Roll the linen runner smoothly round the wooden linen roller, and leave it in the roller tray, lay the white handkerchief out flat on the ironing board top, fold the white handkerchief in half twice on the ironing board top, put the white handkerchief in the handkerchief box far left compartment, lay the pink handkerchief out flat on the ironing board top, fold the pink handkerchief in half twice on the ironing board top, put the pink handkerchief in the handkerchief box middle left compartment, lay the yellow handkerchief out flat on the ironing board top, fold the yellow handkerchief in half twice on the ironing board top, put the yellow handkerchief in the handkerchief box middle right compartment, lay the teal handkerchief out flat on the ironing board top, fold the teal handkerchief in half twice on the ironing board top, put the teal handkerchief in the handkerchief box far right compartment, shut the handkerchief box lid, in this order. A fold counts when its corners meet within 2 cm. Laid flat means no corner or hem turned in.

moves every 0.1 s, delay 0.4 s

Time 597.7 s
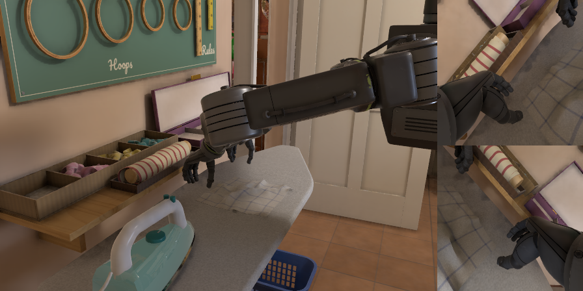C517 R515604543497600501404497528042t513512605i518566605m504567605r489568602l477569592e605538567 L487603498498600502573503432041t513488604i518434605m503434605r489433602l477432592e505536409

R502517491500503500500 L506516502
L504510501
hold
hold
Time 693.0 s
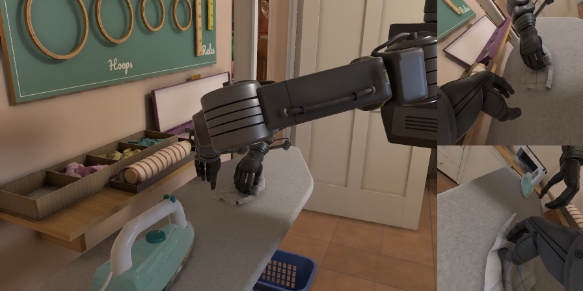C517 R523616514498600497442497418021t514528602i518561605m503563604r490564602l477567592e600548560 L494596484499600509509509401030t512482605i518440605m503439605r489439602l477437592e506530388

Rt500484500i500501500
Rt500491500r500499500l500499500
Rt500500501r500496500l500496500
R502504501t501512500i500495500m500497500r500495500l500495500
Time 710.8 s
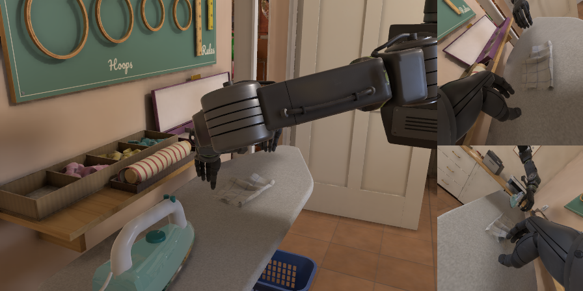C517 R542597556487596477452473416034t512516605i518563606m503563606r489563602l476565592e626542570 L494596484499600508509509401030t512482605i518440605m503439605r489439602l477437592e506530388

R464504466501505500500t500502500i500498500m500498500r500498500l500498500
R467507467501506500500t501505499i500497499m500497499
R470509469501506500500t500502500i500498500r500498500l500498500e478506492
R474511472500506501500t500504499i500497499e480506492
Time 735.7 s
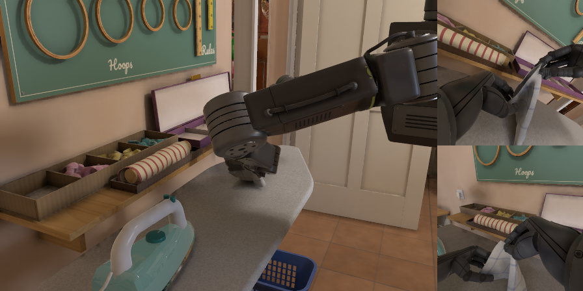C517 R513570522463574443408480534000t514538602i516550605m503549605r490544602l476545592e621547567 L515589512526537589596494474008t513470603i518451605m503449605r489451602l477450592e506538406

Lt501495498i500505498m500501500l500502500
Lt501497499i500504499
Lt500499500i500503499m500501500r500501500
Lt500501501i500502500m500500501
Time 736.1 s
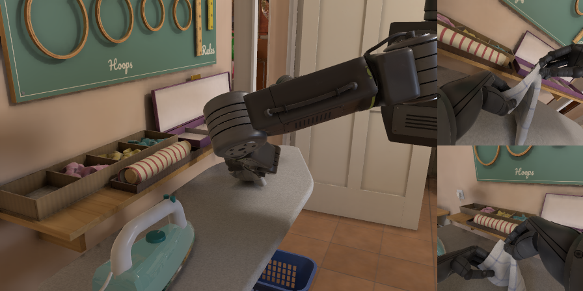C517 R513570522463574443408480534000t514538602i516550605m503549605r490544602l476545592e621547567 L515589512526537589596494474000t513463602i517453604m504453604r489455602l477453592e506538406

Lt500502501i500501500
Lt500503501r500501500l500501500
hold
Lt500502501
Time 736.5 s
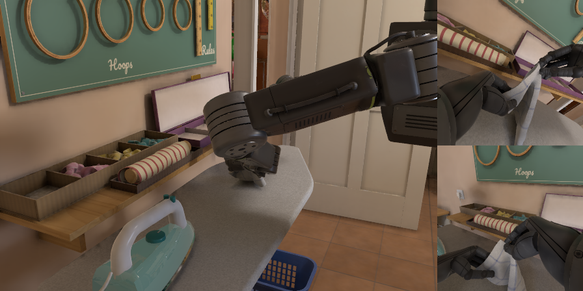C517 R513570522463574443408480534000t514538602i516550605m503549605r490544602l476545592e621547567 L515589512526537589596494474000t513465602i517453605m503453604r489456602l477455592e506538406

hold
Lt500501500
Lt500501500r500501500
Ll500501500
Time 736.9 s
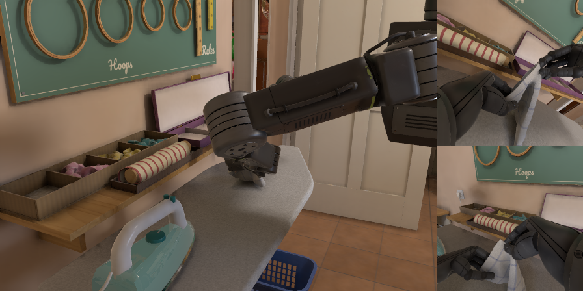C517 R513570522463574443408480534000t514538602i516550605m503549605r490544602l476545592e621547567 L515589512526537589596494474002t513467603i517453605m504453605r489457602l477456592e506538406

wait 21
Li500499500
Lt500502501i500498501m500499501r500497500l499497500
Lt500504501i500496501m500496501r500493500l498493500
Lt500504500i500495500m500495500r500492500l500493500
Lt500503500i500496500r500492500l501493500
Ll501494500
Lt500502500i500498500m500497500r500495500l500495500
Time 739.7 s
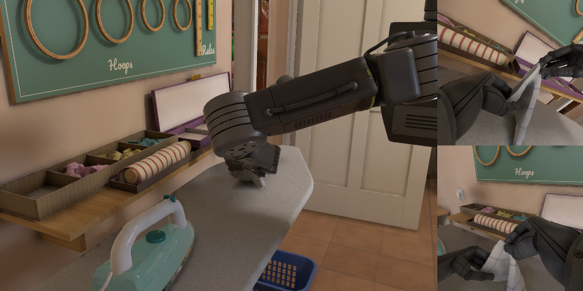C517 R513570522463574443408480534000t514538602i516550605m503549605r490544602l476545592e621547567 L515589512526537589596494474005t513470604i517452605m504453605r489457602l477455592e506538406

Lt500503500i500498500m500497500l500496500
hold
Lr500499500
L500500499
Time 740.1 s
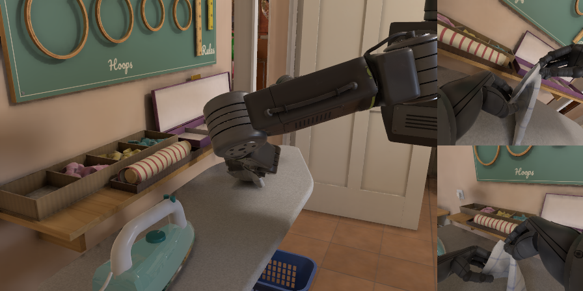C517 R513570522463574443408480534000t514538602i516550605m503549605r490544602l476545592e621547567 L515589512526537589596494474013t513473604i517448605m504448605r489448602l477446592e506538406

L500500498
L499500496
L499500494
L499501492
L499501491
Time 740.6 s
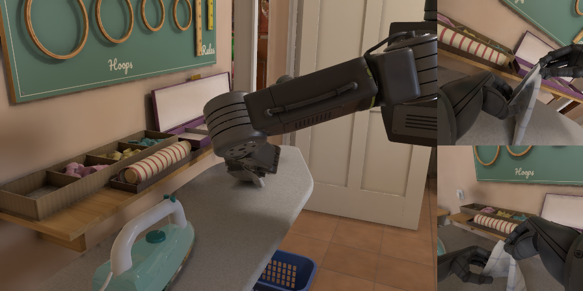C517 R513570522463574443408480534000t514538602i516550605m503549605r490544602l476545592e621547567 L515589512526537589596494474018t513476604i517446605m504445605r489445602l477444592e506538406

L499501490
L499500491
hold
hold
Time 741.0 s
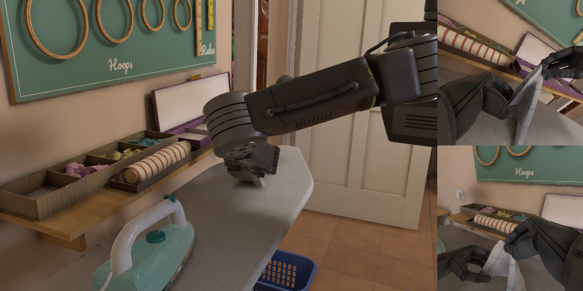C517 R513570522463574443408480534000t514538602i516550605m503549605r490544602l476545592e621547567 L514588511526537589596494474018t513476604i517446605m504445605r489445602l477444592e506538404

hold
hold
hold
hold
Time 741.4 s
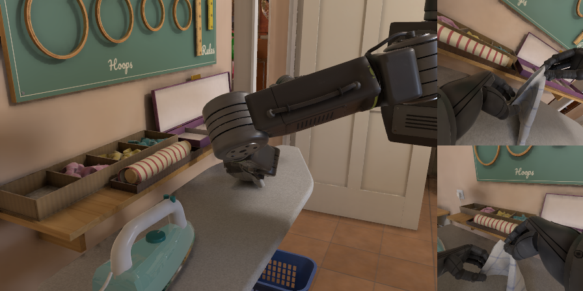C517 R513570521463574443408480534000t514538602i516550605m503549605r490544602l476545592e621547567 L514588508526537589596494474018t513476604i517446605m504445605r489445602l477444592e506537402

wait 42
L501501500t500498500i500502500m500502500r500503500l500502500
L501502501t500495499m500501500r500506500l500506500
L501502502t501487496i500506498m500503499
L501501503t502480493i500510497m500505498r500504500
L501501502t502482493i500510497m500506498l500502500
L501501502
Li499508497m500504499r500502500l500502500
Lt501489495i499509497
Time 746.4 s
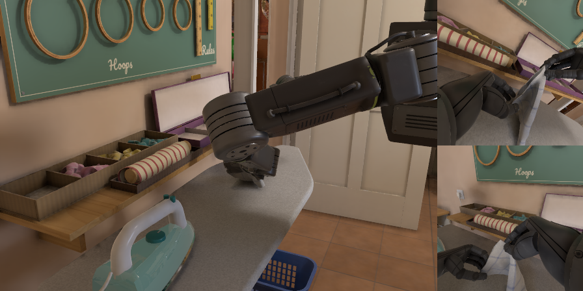C517 R513570522463574443408480534000t514538602i516550605m503549605r490544602l476545592e621547567 L514589509526537589596494474011t513471603i517448605m504447605r489450602l477448592e506538402

Lt501488495m500504499r500502500l500502500
Li500510497r500502500
Lt502487495m500505499l500502500
hold
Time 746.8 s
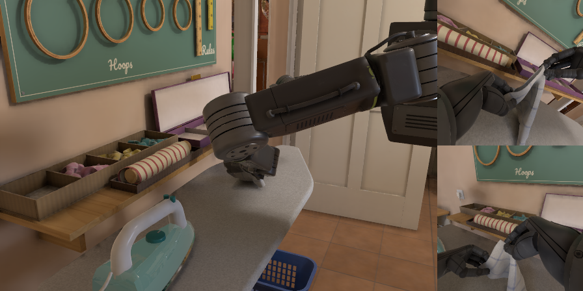C517 R513570522463574443408480534000t514538602i516550605m503549605r490544602l476545592e621547567 L514589510527537589596494474000t514463601i518451604m503450604r489452602l477450592e506538403

Lt501486494i499511496r500501500l500502500
Li499512496m501506498r500502500
hold
Lt501485493l500501500
Li499512495m500506497r500501500
Ll500501500
hold
Lt501484493
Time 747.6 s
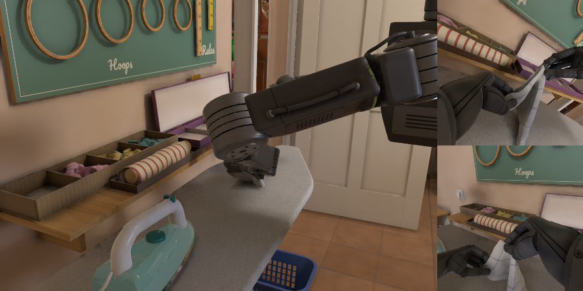C517 R513570522463574443408480534000t514538602i516550605m503549605r490544602l476545592e621547567 L514589510526537589596494474000t514463602i518452605m504452605r489457602l477455592e506538403

hold
hold
Li498513495
hold
hold
hold
Lr500501500
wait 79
R501500499 L500500499499504503500
R501499499501499500500 L499500498498508506500
R501498500502499500500 L497499498496512509500
R501498500503499500500 L497498498496513510500
R501498501503499500500 L496496498495514510500
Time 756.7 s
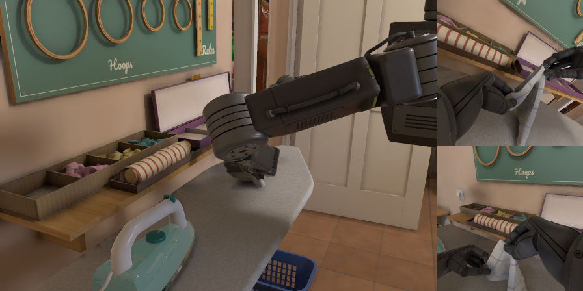C517 R513570522463574443408480534000t514538602i516550605m503549605r490544602l476545592e621547567 L514589510527537589596494474000t513463602i517451606m503452605r489458602l477455592e506538403

R500497501503499499500 L496496498495514510500
R500496501503499499500 L496494499495514510500
R499496502503499499500 L496494499495514510500
R499496502503499499500 L496493500495514510500
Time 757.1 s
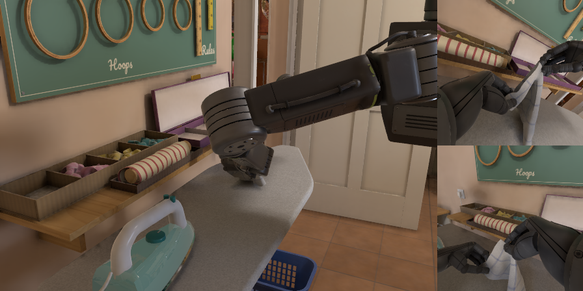C517 R513569522464575444408480532000t514538602i516550605m503549605r490544602l476545592e621547567 L513589509533542584593501463000t513463602i517451606m503452605r489458602l477455592e505535402

R499497503 L495492500496514510500
R500496503503499500500 L495491501496514510500
R500497504503499500500 L495491501496514510500
R499497504503499499500 L495490502495514510500
